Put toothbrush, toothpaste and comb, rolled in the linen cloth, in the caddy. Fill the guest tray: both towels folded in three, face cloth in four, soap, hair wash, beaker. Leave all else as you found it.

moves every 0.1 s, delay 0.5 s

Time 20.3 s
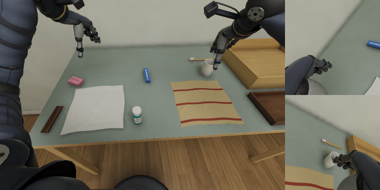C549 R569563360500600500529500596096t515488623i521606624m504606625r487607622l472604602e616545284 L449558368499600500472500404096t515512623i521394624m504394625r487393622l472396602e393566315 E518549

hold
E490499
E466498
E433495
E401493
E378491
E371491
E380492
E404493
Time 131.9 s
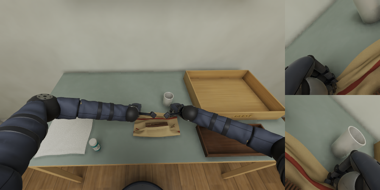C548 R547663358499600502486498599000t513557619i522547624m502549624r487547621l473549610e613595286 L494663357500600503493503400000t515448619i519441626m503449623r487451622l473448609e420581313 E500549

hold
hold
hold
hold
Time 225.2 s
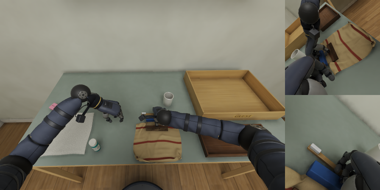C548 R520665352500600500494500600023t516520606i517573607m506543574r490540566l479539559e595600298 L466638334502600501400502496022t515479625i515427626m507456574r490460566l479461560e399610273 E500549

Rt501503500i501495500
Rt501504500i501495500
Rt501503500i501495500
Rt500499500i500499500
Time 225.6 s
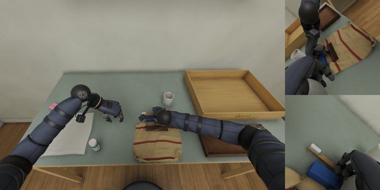C548 R520665352500600500494500600019t516523606i517569607m506543574r490540565l479539559e595600298 L466638334502600501400502496022t515479625i515427626m507456574r490460566l479461560e399610273 E500549

Rt500502499i500497498m500500499r500500499l501500499
Rt500505498i501495497m500500497r500500497l501500497
Rt500507498i501494497
Rt500507497i501492497m500500497r500500497l501500497
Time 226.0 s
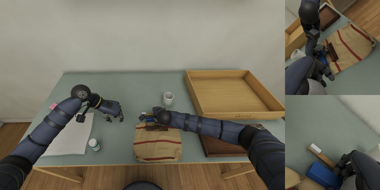C548 R520665352500600500494500600013t517526607i518564608m506543574r490540566l478539560e595600297 L466638334502600501400502496022t515479625i515427626m507456574r490460566l479461560e399610273 E500549

Rm500500497r500500497l500500498
R500498500m500500497r500500497l500500498
R500496499m500500497r500500497l500500498
R500493499
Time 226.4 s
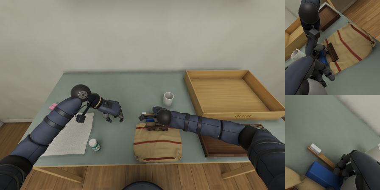C548 R520665352500600500494500600012t517527607i518564608m506543572r490540564l479539557e595600297 L466638334502600501400502496022t515479625i515427626m507456574r490460566l479461560e399610273 E500549

R500490498m500500497r500501497l500501498
R500489497
R500490496m500500497l500501498
R500491490r499501498
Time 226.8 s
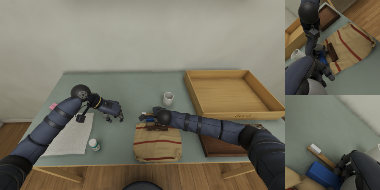C548 R520664352500600500494500600012t517527607i518564608m506543568r490540560l479539555e596599298 L466638334502600501400502496022t515479625i515427626m507456574r490460566l479461560e399610273 E500549

R501493483500501500500
R502495476m500501499l500501499
R502497473500501500500e508502492
R502501471500501500500t500507497m500501499r500502499e507503492
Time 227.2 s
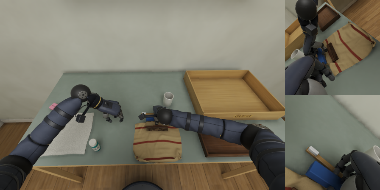C548 R520660351500600500494500600012t517527607i518564608m506543565r491541558l479540552e597598298 L466638334502600501400502496022t515479625i515427626m507456574r490460566l479461560e399610273 E500549

R501503472500501500500e505505491
R501506476e503506491
R500508481500501500500
R500509489
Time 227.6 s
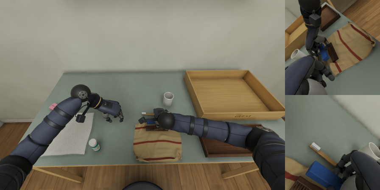C548 R521658342500600500495500600012t517527607i518564608m506544563r490542556l478541551e600599295 L466638334502600501400502496022t515479625i515427626m507456574r490460566l479461560e399610273 E500549

R499509495
R500509498
R500509499
R500507499
